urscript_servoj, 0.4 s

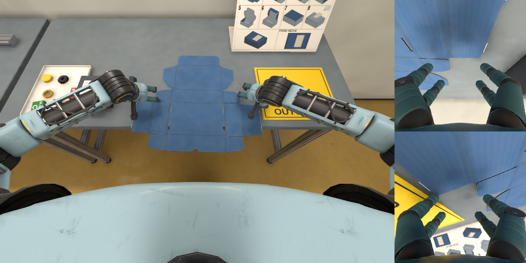R joints 44 54 -71 110 29 -64 -3, 520 -225 854, 54 -3 -84, 36 91 20, 77, tips 20 -45 130, 19 48 130, -19 37 131, -19 -37 131. L joints 38 53 -60 114 32 -70 -32, 508 211 876, 51 0 -86, 0 100 0, 83, tips 19 43 131, 19 -56 129, -19 -39 131, -19 39 131. Torso joints 742. Base. Head 0 66. Camera 113 1 1418, 41 0 -91, 0 -100 0
servoj([0.7680, 0.9496, -1.2398, 1.9127, 0.5091, -1.1184, -0.0479]) # right
rq_move(79) # right
set_thumb([0.020, -0.045, 0.130]) # right
set_index([0.019, 0.048, 0.130]) # right
set_middle([-0.019, 0.037, 0.131]) # right
set_ring([-0.019, -0.037, 0.131]) # right
servoj([0.6546, 0.9247, -1.0518, 1.9861, 0.5577, -1.2283, -0.5554]) # left
rq_move(66) # left
set_thumb([0.019, 0.043, 0.131]) # left
set_index([0.019, -0.056, 0.129]) # left
set_middle([-0.019, -0.039, 0.131]) # left
set_ring([-0.019, 0.039, 0.131]) # left
set_torso([0.742])
set_base([0.000, 0.000, 0.0000])
set_head([0.0001, 1.1513])

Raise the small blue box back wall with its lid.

servoj([0.7830, 0.8980, -0.9893, 1.7092, 1.0308, -1.2533, 0.3433]) # right
rq_move(123) # right
set_thumb([0.019, -0.036, 0.131]) # right
set_index([0.019, 0.037, 0.131]) # right
set_middle([-0.019, 0.035, 0.131]) # right
set_ring([-0.019, -0.036, 0.131]) # right
servoj([0.7015, 0.7485, -1.1045, 2.1144, 0.7806, -1.6286, -0.4366]) # left
rq_move(108) # left
set_thumb([0.019, 0.041, 0.131]) # left
set_index([0.019, -0.041, 0.131]) # left
set_middle([-0.019, -0.040, 0.131]) # left
set_ring([-0.019, 0.040, 0.131]) # left
set_base([0.000, 0.000, 0.0003])
